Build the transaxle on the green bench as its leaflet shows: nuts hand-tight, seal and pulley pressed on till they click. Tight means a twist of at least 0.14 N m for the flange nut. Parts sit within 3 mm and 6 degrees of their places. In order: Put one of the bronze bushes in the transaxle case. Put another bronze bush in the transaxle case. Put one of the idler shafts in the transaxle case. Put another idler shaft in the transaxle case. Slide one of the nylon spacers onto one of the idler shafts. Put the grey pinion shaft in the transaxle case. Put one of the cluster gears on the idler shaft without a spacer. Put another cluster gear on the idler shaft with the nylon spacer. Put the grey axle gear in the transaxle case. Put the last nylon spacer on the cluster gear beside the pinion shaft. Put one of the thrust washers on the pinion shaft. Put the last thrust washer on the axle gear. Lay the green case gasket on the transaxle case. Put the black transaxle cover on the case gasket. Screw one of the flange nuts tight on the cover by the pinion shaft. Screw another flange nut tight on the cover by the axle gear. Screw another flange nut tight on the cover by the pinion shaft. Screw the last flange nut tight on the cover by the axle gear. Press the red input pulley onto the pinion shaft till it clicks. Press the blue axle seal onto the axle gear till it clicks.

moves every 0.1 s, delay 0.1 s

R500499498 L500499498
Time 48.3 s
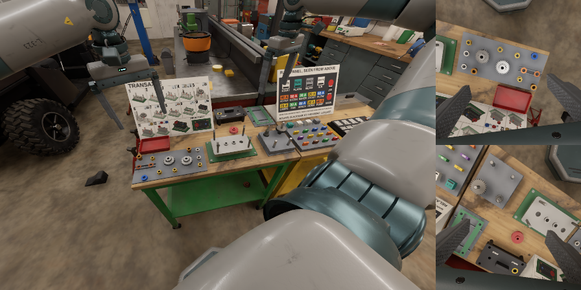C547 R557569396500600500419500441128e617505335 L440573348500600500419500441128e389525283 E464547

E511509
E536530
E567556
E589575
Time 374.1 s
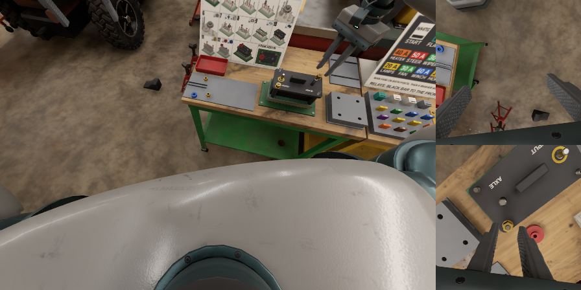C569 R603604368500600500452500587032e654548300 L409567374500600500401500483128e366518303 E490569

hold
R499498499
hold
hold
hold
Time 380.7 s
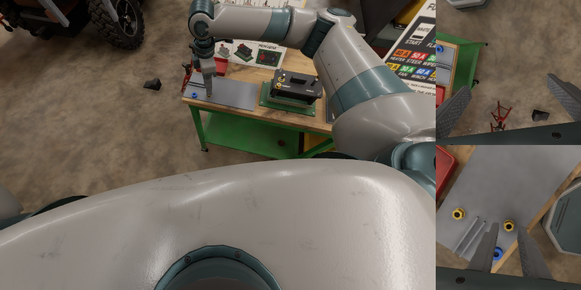C569 R490628365500600500524500403032e575565355 L409567373500600500401500483128e366518302 E490569

R501516498
R501516498500501500496e500507498
R501513499
R501510499
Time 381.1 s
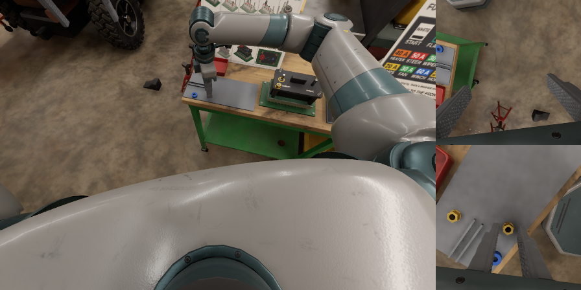C569 R490633365500600500523500403028e575567355 L409567373500600500401500483128e366519302 E490569

R501507499
R501506499
hold
hold
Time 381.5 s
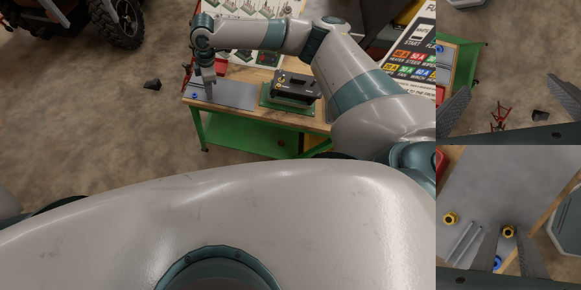C569 R491636365500600500523500403028e575569354 L409568373500600500401500483128e366519302 E490569

hold
hold
R501499499500500501494
hold
hold
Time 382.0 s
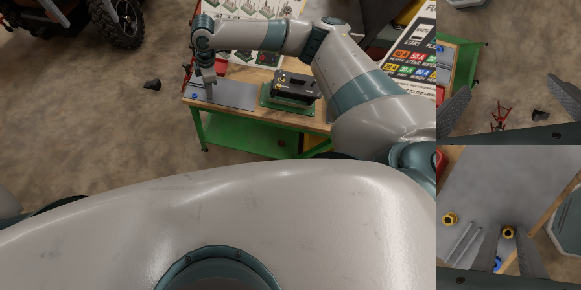C569 R491637365500600500523500403022e575569354 L409568373500600500401500483128e366519302 E490569

R500499499500500500500
hold
R500500500
hold
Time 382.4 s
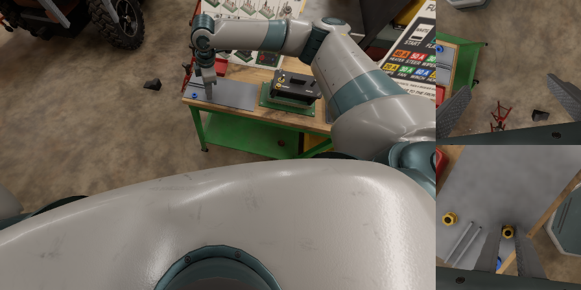C569 R490637365500600500523500403022e575569354 L409568373500600500401500483128e366519302 E490569

R501500500500500500478
hold
hold
hold
hold
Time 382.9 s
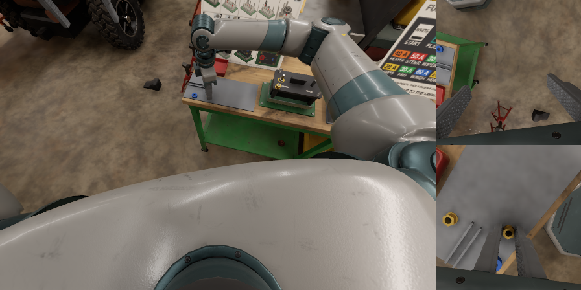C569 R490637365500600500523500403017e575569354 L409568373500600500401500483128e366519302 E490569

hold
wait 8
R501492499
R502483499500498500500
R508471501500492500500
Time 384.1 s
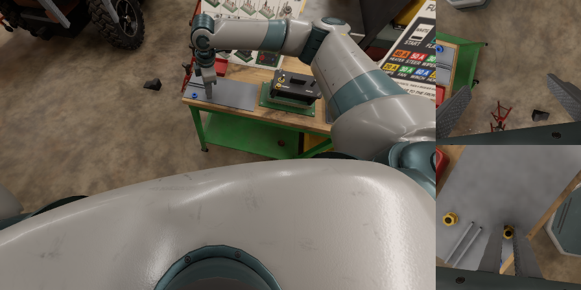C569 R491635365500600500523500403016e575568354 L409568373500600500401500483128e366519302 E490569

R517463503500484500500
R524459504500478500500
R528458504500475500500
R527457504500475500500
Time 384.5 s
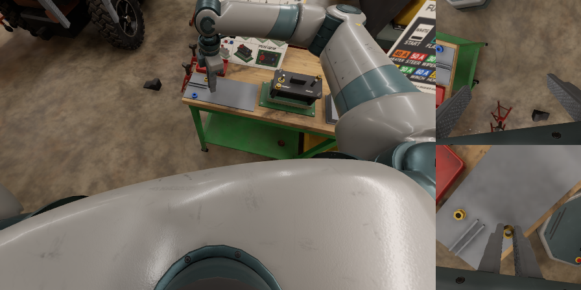C569 R497623366500600500543500410016e581561355 L409568373500600500401500483128e366519302 E490569

R527459504500475500500
R529467504499475500500
R533477505500475500500
R535486506500475499500
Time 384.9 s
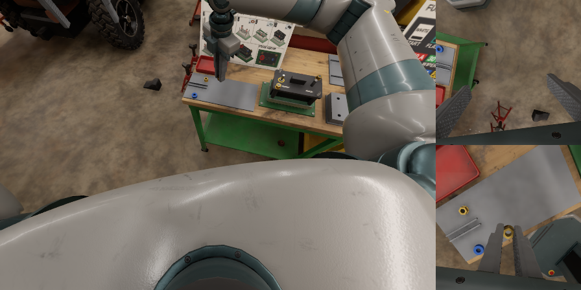C569 R504613368499600500564500423016e587555354 L409568373500600500401500483128e366519302 E490569

R536489506500475499500
R535490506500475500500
R535491506500475500500
R535491506500475500500
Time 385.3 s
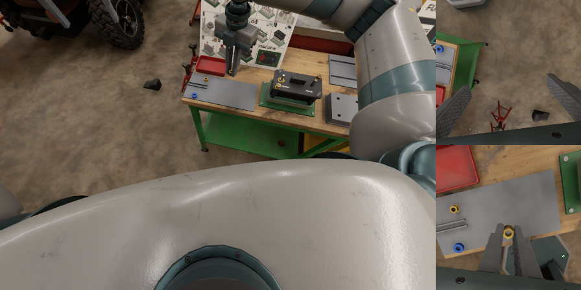C569 R516609370500600500583500444016e597552351 L409568373500600500401500483128e366519302 E490569

R536490505500475499500
R537490505500475499500e529492487
R538490505500475500500
R537491506500476500500
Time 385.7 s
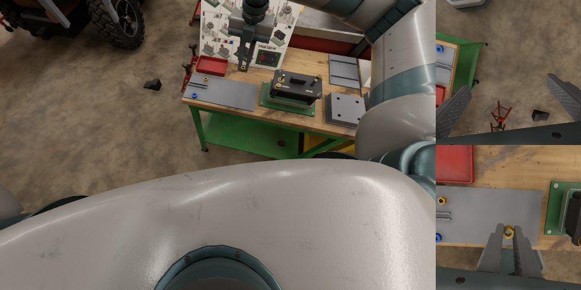C569 R527606372500600500595500469016e606551347 L409567373500600500401500483128e366519302 E490569

R536490506500476500500
R536491506500475500500
R535492505500475500500
R534495504500475500500
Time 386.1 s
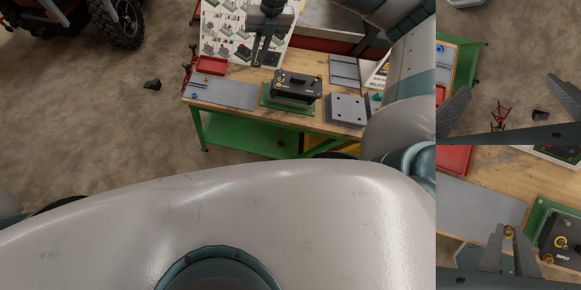C569 R541603375500600500600500501016e618548340 L409567373500600500401500483128e366519302 E490569

R533498503500476499500
R532500503500476499500
R532501503500476499500
R532501503500475500500
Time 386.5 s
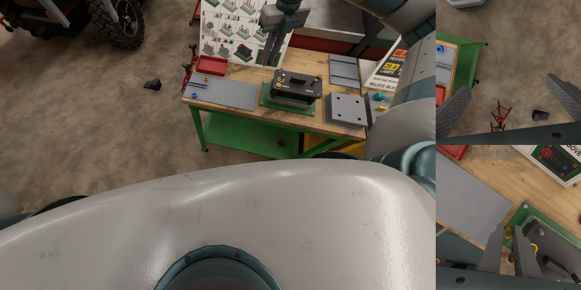C569 R550603376500600500597500524016e623548337 L409567373500600500401500483128e366519302 E490569

R533501503500475500500
R532500502500476500500
R530501502500477500500
R522503501500484500500
